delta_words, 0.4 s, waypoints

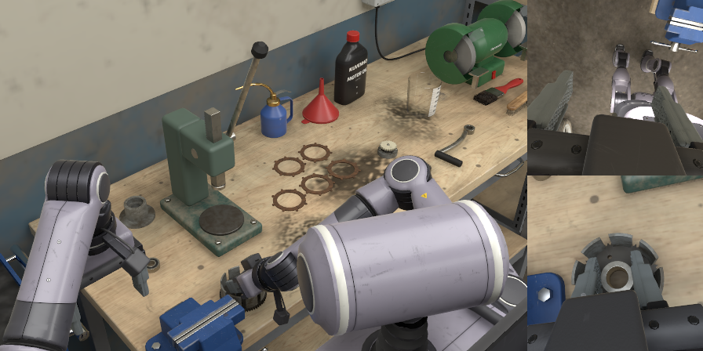R -78 1013 971, -46 69 55, 76 0 65, 36. L -236 674 608, 0 100 0, 76 0 65, 94. Camera 1049, -2 60 80, 100 3 0

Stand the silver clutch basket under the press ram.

R left 1 up 42 away 14 tipaway 0 close 14 L right 0
